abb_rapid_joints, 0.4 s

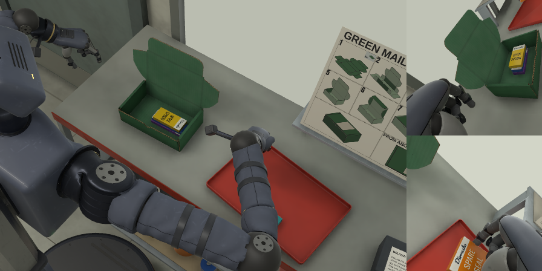R joints 66 79 -82 119 54 -48 43, 490 -332 125, 0 0 -100, 99 16 0, 33, tips 15 14 124, 15 78 126, 7 45 63, -10 43 56, -22 42 51. L joints 35 80 -45 127 80 -40 -3, 445 243 170, 12 -12 -99, -69 70 -17, 41, tips 15 -9 125, 15 -85 125, 6 -44 74, -10 -40 66, -21 -39 59. Torso joints 736. Base. Camera -230 -676 1370, 46 32 -83, 58 -81 1
T_ROB_R: MoveAbsJ [65.7,79.1,-81.8,118.7,53.9,-48.4,43.0], vmax, fine, tool0;
T_ROB_R: g_MoveTo 32.8;
T_ROB_R: Set_thumb [14.7,14.0,124.3];
T_ROB_R: Set_index [14.5,78.2,125.5];
T_ROB_R: Set_middle [6.6,45.3,62.5];
T_ROB_R: Set_ring [-9.9,43.3,55.7];
T_ROB_R: Set_little [-21.9,42.0,50.6];
T_ROB_L: MoveAbsJ [35.0,80.1,-45.4,126.5,79.7,-40.3,-3.1], vmax, fine, tool0;
T_ROB_L: g_MoveTo 41.0;
T_ROB_L: Set_thumb [14.8,-8.6,124.8];
T_ROB_L: Set_index [15.2,-85.5,125.5];
T_ROB_L: Set_middle [6.3,-43.6,74.3];
T_ROB_L: Set_ring [-9.7,-40.0,66.2];
T_ROB_L: Set_little [-21.5,-39.0,59.5];
Set_torso [736.1];
Set_base [0.0,0.0,0.0];

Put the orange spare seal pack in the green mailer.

T_ROB_R: MoveAbsJ [66.9,64.5,-82.0,124.0,42.7,-63.6,61.0], vmax, fine, tool0;
T_ROB_R: g_MoveTo 17.3;
T_ROB_R: Set_thumb [15.4,29.4,122.4];
T_ROB_R: Set_index [16.1,62.7,123.5];
T_ROB_R: Set_middle [6.6,44.5,63.0];
T_ROB_R: Set_ring [-10.0,43.5,55.6];
T_ROB_R: Set_little [-21.6,42.1,50.5];
T_ROB_L: MoveAbsJ [35.0,80.1,-45.4,126.5,79.9,-40.3,-3.2], vmax, fine, tool0;
T_ROB_L: g_MoveTo 41.1;
T_ROB_L: Set_thumb [15.0,-8.4,124.8];
T_ROB_L: Set_index [15.2,-85.7,125.5];
T_ROB_L: Set_middle [6.2,-43.5,74.4];
T_ROB_L: Set_ring [-10.2,-40.0,66.1];
T_ROB_L: Set_little [-21.1,-39.3,59.8];
Set_torso [735.1];
